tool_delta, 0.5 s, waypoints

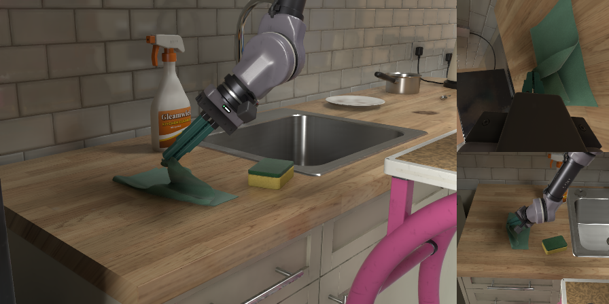R -99 250 874, -72 69 -6, 67 72 19, 2. Camera 1236, 0 27 96, 100 0 0

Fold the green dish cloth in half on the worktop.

R547473498492492475502
